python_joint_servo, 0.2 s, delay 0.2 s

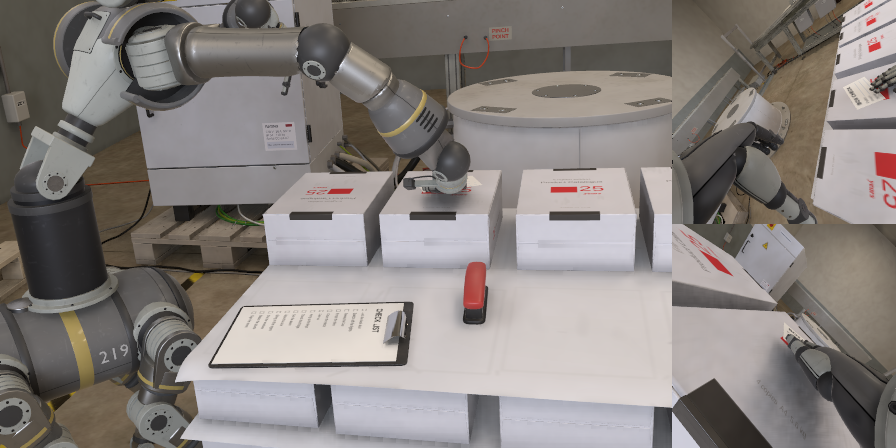R joints -41 120 24 68 23 46 55, 692 -432 682, 14 18 -97, 59 77 23, 24, tips 46 87 62, 23 120 82, 4 128 85, -15 122 82, -33 102 74. L joints 123 7 -75 118 52 -115 97, 590 -94 928, 0 0 -100, -100 0 0, 81, tips 13 10 103, 18 -89 104, 3 -89 105, -11 -90 102, -24 -88 86. Torso joints 86. Camera -294 -1655 1222, 48 81 -33, 84 -54 -9
right.servo_j([-0.720, 2.087, 0.424, 1.187, 0.404, 0.798, 0.964])
right.gripper.move(0.024)
right.move_thumb(0.046, 0.087, 0.062)
right.move_index(0.023, 0.120, 0.082)
right.move_middle(0.004, 0.128, 0.085)
right.move_ring(-0.015, 0.122, 0.082)
right.move_little(-0.033, 0.102, 0.074)
left.servo_j([2.147, 0.115, -1.304, 2.064, 0.912, -2.013, 1.688])
left.gripper.move(0.081)
left.move_thumb(0.013, 0.010, 0.103)
left.move_index(0.018, -0.089, 0.104)
left.move_middle(0.003, -0.089, 0.105)
left.move_ring(-0.011, -0.090, 0.102)
left.move_little(-0.024, -0.088, 0.086)
torso.move(0.086)

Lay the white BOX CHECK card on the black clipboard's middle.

right.servo_j([-0.710, 2.082, 0.413, 1.192, 0.395, 0.796, 0.967])
right.gripper.move(0.021)
right.move_thumb(0.046, 0.088, 0.062)
right.move_index(0.023, 0.121, 0.081)
right.move_middle(0.005, 0.122, 0.092)
right.move_ring(-0.015, 0.121, 0.081)
right.move_little(-0.033, 0.103, 0.072)
left.servo_j([2.148, 0.114, -1.304, 2.063, 0.912, -2.013, 1.688])
